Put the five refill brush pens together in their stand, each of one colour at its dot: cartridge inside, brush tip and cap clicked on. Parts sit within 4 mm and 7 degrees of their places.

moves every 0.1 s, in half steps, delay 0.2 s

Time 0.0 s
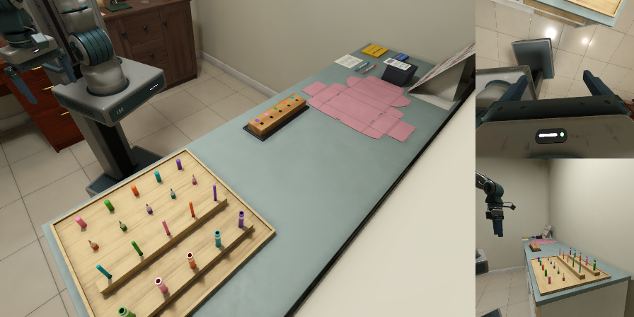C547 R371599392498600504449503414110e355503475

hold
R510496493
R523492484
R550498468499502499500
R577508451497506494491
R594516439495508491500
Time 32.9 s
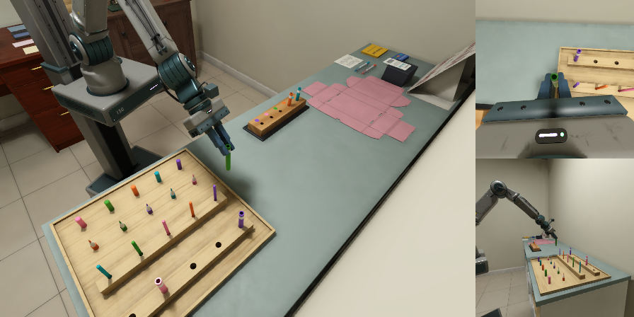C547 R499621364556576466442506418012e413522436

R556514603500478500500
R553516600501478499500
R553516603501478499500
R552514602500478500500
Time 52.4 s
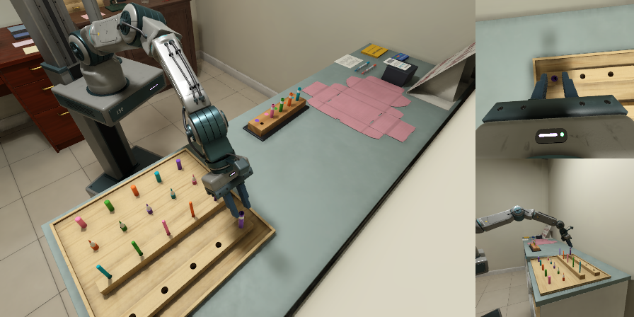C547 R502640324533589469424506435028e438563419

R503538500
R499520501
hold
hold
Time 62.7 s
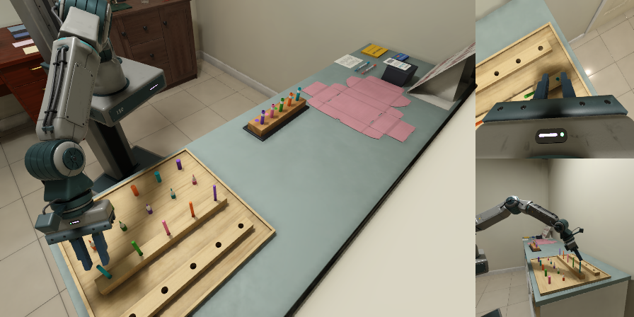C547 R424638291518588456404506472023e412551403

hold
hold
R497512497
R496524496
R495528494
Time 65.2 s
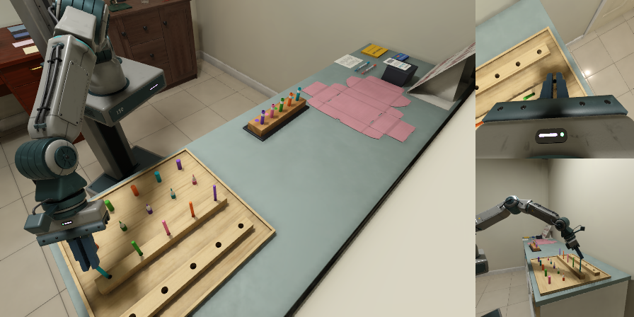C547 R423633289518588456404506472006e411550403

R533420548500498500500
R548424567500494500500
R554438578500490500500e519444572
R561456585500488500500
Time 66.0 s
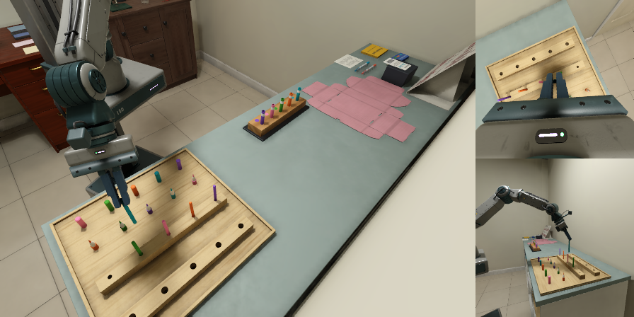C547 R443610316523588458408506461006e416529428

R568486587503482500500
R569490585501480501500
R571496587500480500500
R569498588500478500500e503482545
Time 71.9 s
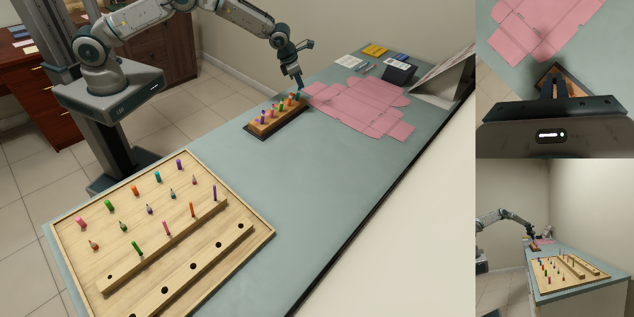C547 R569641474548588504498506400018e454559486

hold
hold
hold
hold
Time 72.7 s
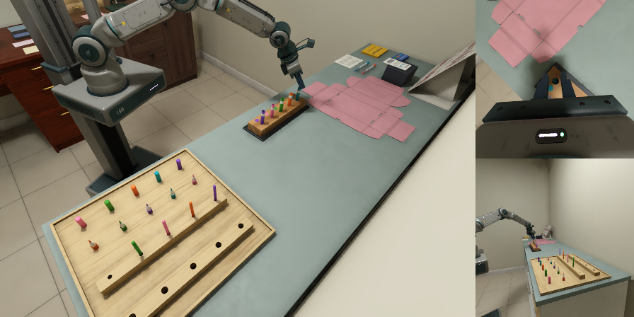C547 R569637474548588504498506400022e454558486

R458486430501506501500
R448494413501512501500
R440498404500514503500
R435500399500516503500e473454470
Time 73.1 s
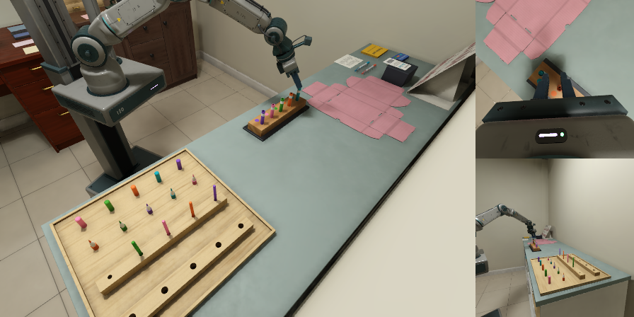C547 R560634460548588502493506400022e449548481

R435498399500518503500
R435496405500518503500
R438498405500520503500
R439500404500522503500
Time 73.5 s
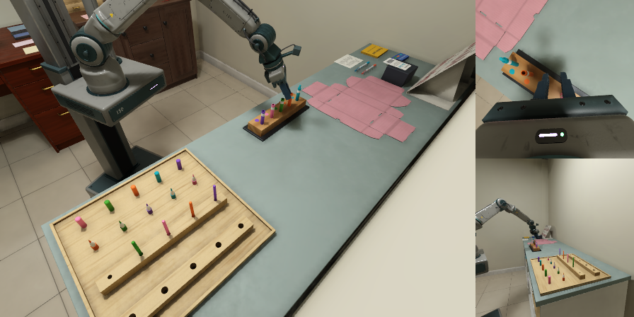C547 R546634440546589496481506402022e443538474

R438504402501522504500
R435504402501522504500
R435508399500524503500
R438508399500524503500
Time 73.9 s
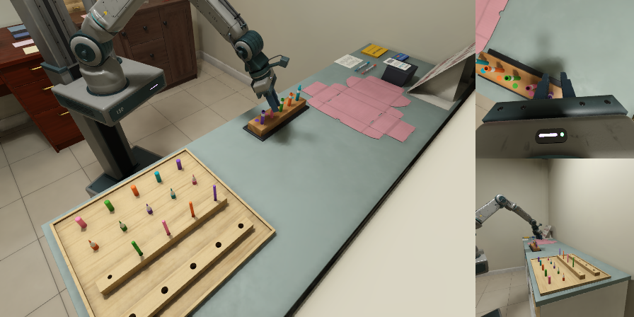C547 R532634419543590490466506406022e439534467

R438508399501524504500e491498473
R437502401501524504500e493498474
R438498405503524503500
R439496406501524501500
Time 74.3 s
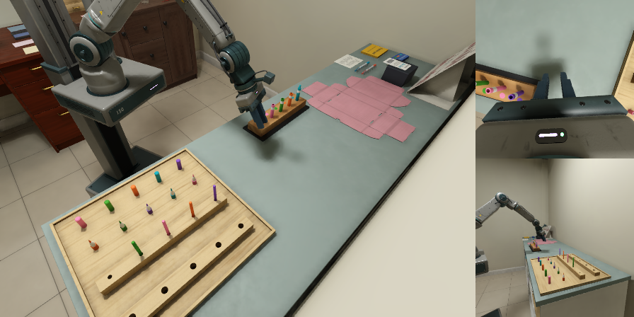C547 R517636398539591483450505414022e436532460

R438498405500524503500
R439500406501524504500
R437502406503522503500
R432502408501522501500
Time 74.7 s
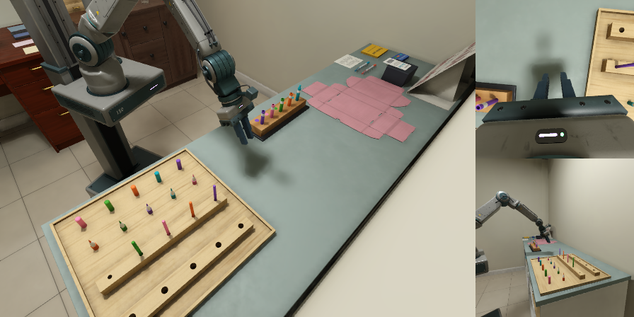C547 R502635377533592477434505425022e434532453

R432500405501520501500
R435500405501520501500e496514460
R438500405501518501500
R439500406501516501500
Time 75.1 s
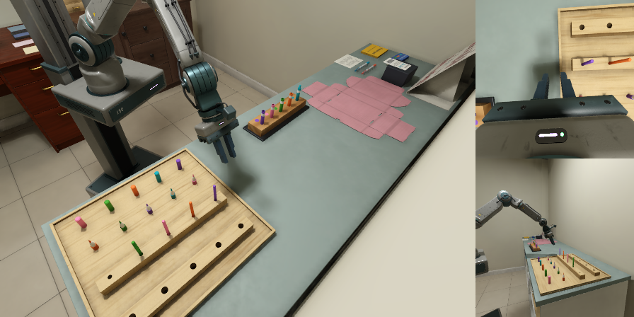C547 R489635359529592474424506435022e432534443

R437498404501514501500
R435498402501512501500
R445500415
R456506437500504500500
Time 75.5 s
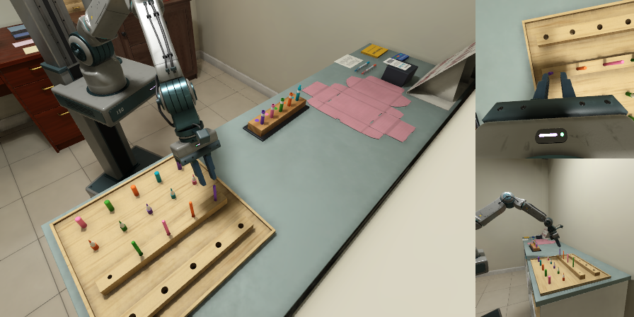C547 R473635337525593473417506444022e430538432

R472512460
R483514478
R493508490
hold
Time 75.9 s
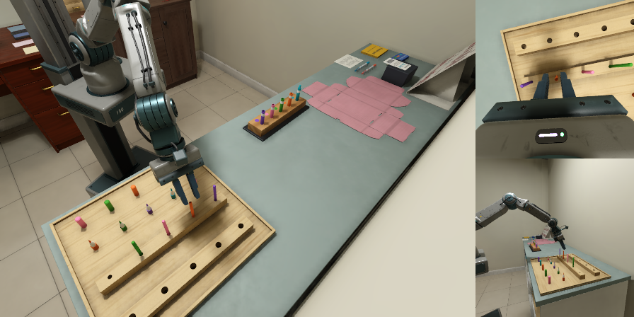C547 R468637330525593472417506445022e427541425

hold
hold
hold
R503514503
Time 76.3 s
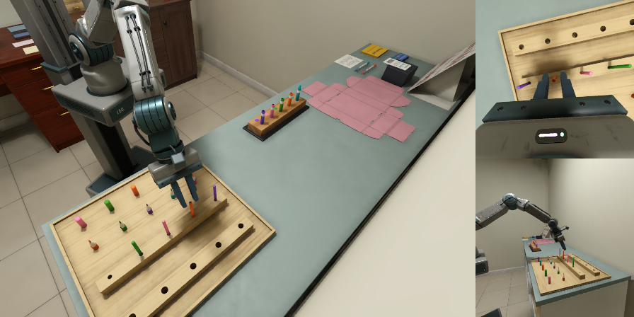C547 R468638329525593472417506445022e427541424

R504528504
R504532504
R501524501
R500512500
hold
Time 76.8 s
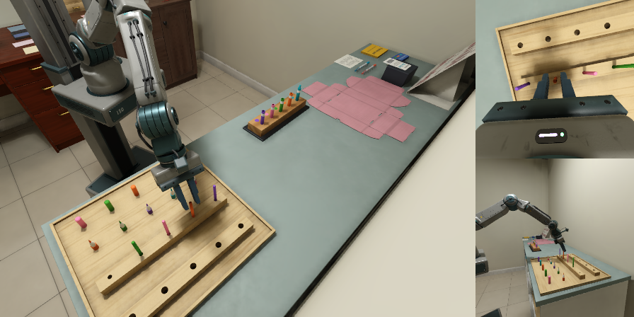C547 R469643330525593472417506445022e428543423

hold
R499500501500500500478
hold
R500500500
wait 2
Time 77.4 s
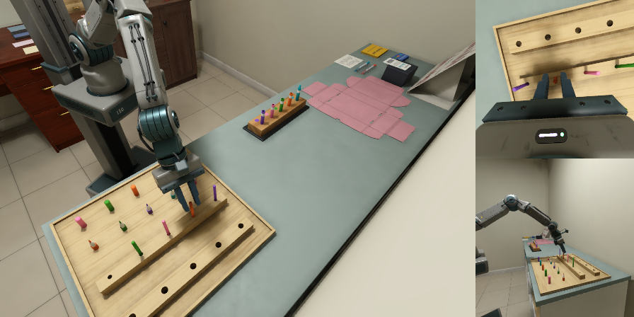C547 R468644330525593472417506445017e428543423

hold
R500492500
R500476500
R500464500
R500460500
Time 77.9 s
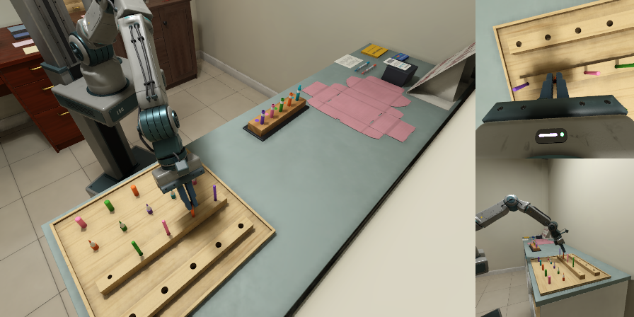C547 R468642330525593472417506445007e428542424

R501470501
R501484501
hold
hold
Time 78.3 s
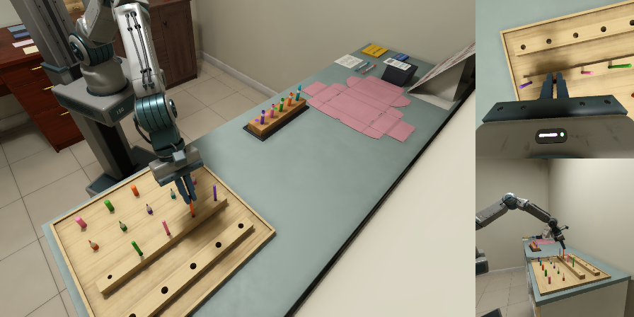C547 R469635330525593472417506445007e427540425

R501478501
R507452507
R516428523500498500500e501474537
R528422542499496501500e502466550
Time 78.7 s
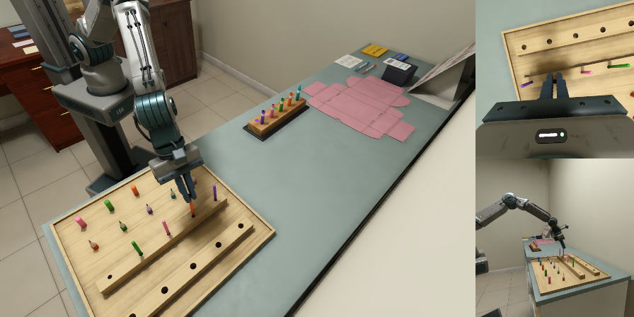C547 R469632330525593472417506445007e426538427

R541428563499492501500e499464555
R547440576500490500500e497466557
R555456585501486501500e500470557
R561466591501484501500e502474555
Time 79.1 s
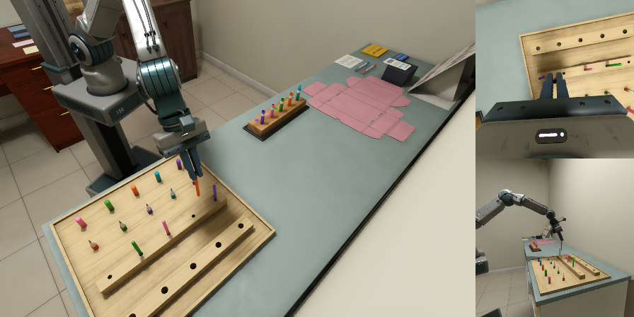C547 R476617340526593472419505441007e426531438

R560476596500482500500e500478554
R558482599500482500500
R560488596500480500500
R563492594501478499500
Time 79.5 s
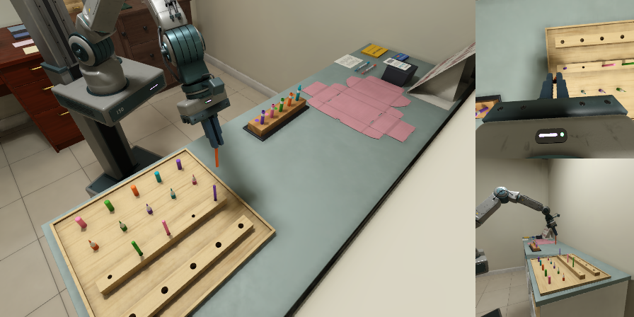C547 R489611360529593476427505432007e426526450

R563496594501476499500
R563498596500476500500
R562500598500476500500
R562502598500476500500
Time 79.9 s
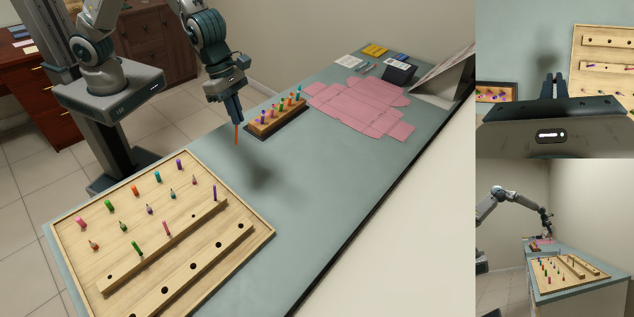C547 R502609379532593481439505421007e426524457

R559502595500474500500
R560504596500474500500e517510531
R562506595501476499500e520512531
R562506598501476499500
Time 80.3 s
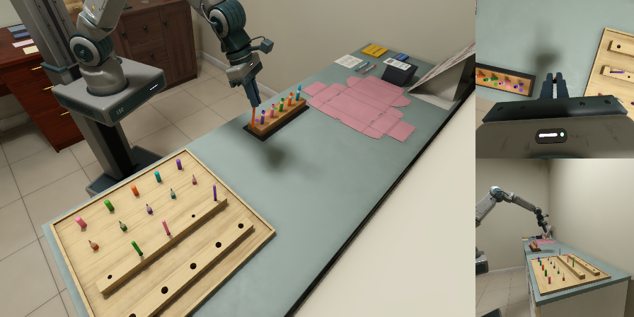C547 R516609399535593487454505411007e429525464

R558504596500476500500
R558504596500478500500
R561504596500480500500
R562504598500480500500
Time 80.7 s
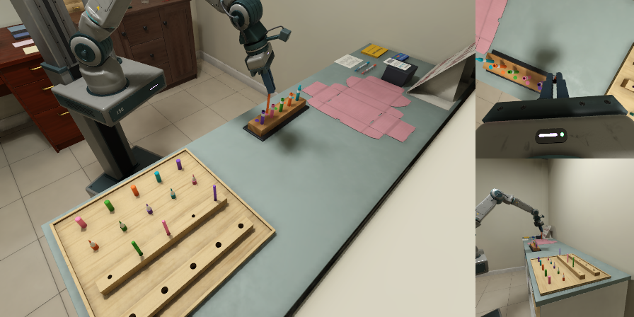C547 R530610420537593493470505405007e433528469

R561506596500480500500
R559506595501482499500
R558506593501486499500
R556506595501488499500
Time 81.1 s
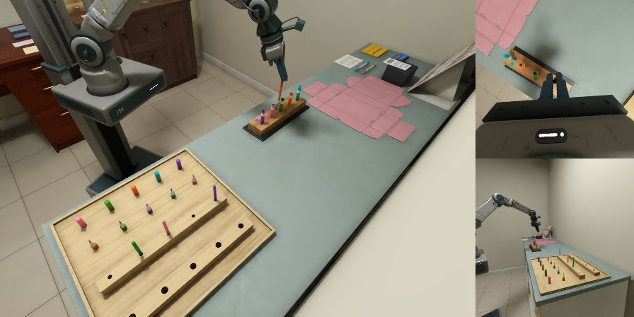C547 R545612442537593499486505401007e440535474

R547510582500492500500
R538514563500496500500
R525516539
R516516526
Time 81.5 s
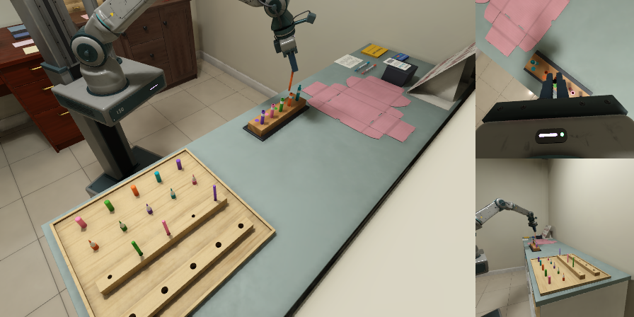C547 R556614460537593502492505400007e446543480

R508510512
hold
hold
hold
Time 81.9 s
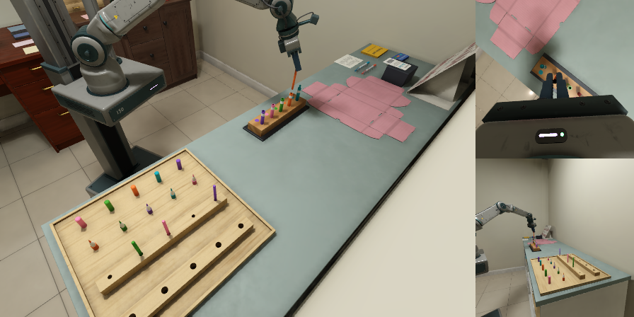C547 R558616463537593502492505400007e448546481

hold
hold
R497514500
R496528501e501504510
R497530500
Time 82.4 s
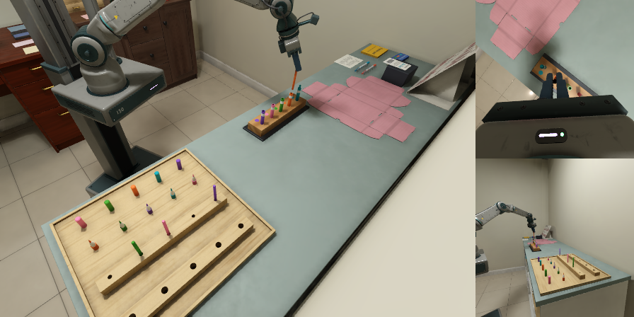C547 R558617463537593502492505400007e448546481

R499522499
R500512500
hold
hold
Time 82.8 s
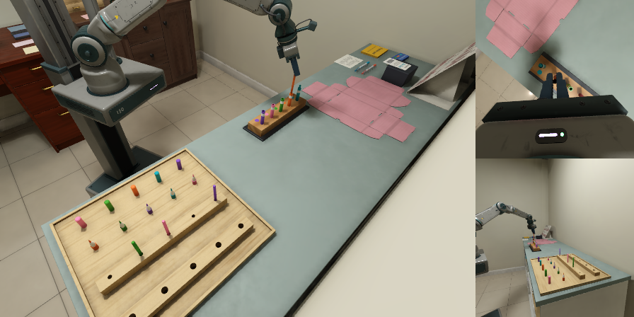C547 R558622463537593502492505400007e448547482

hold
R500518500
R501538499
R500556497
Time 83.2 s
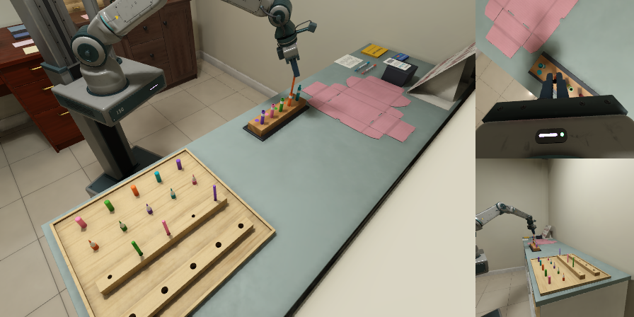C547 R558623463537593502492505400007e449548482

R497560497
R497558500
R499550501
R500536500
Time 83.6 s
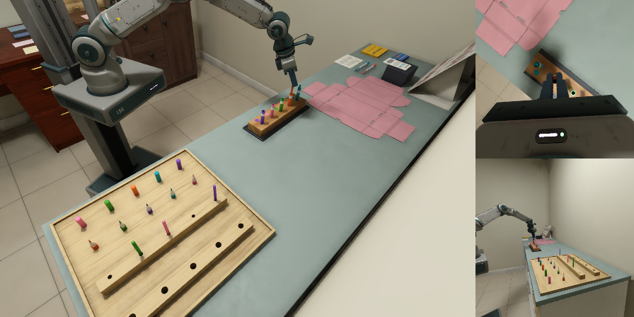C547 R558637463537593502492505400007e451551482

R497526497
hold
R499504499500500500516
hold
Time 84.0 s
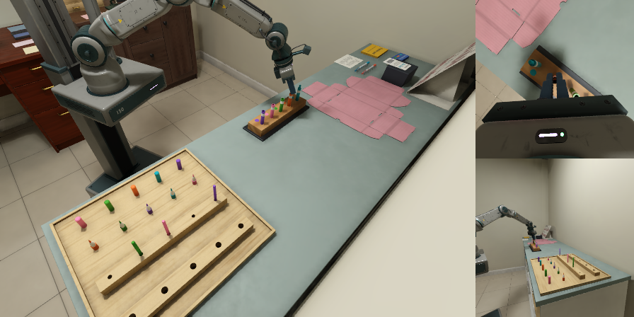C547 R557641463537593502492506400007e452553482

hold
hold
hold
hold
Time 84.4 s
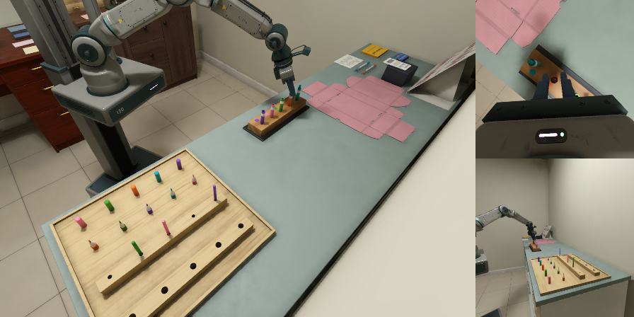C547 R557642463537593502492505400023e452554482

R500482500
R499466496
R485464478
R470478455500502500500
